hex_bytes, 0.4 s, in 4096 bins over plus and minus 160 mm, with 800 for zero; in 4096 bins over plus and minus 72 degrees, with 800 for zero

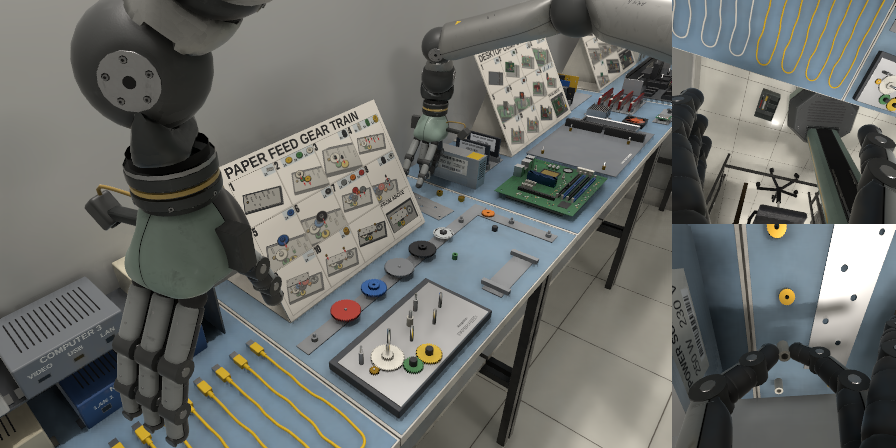R 204 569 1095, -5 100 -6, -61 -8 -79, 7, tips 0 -13 145, 23 89 140, 0 11 147, -23 87 140. L -114 305 287, 0 100 0, 49 0 87, 126, tips 0 76 145, 23 -74 147, 0 -74 147, -23 -74 147. Base. Camera 1426, -3 55 84, 100 5 0

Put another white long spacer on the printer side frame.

922884669800800800FFF800800800800800800800800800800800800800800800800800800000800800800800800800800800800800800800800800800
